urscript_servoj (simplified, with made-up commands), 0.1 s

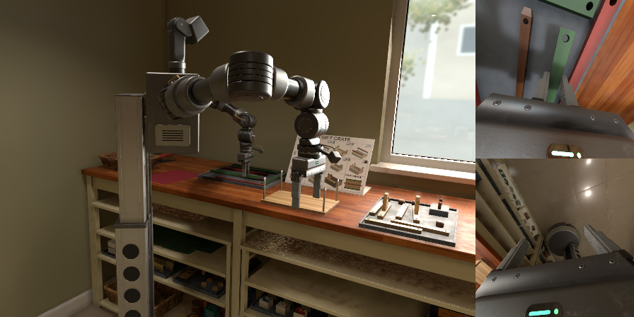R joints 116 64 -121 114 -79 7 2, 436 -453 210, 0 0 -100, -70 -71 0, 110. L joints 90 72 -120 107 -60 -8 -92, 385 507 49, 1 -1 -100, -57 -83 0, 21. Torso joints 881. Base. Camera 131 -1433 515, 11 98 -19, 99 -10 3
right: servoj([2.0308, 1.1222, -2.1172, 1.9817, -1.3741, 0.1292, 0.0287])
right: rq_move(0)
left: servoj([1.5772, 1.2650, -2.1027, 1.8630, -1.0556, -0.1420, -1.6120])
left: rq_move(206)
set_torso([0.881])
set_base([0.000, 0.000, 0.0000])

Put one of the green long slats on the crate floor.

right: servoj([2.0293, 1.1209, -2.1177, 1.9773, -1.3729, 0.1298, 0.0257])
left: servoj([1.6500, 1.2218, -2.0321, 1.9158, -1.1975, -0.1053, -1.2235])
left: rq_move(255)
set_base([0.000, 0.000, -0.0004])
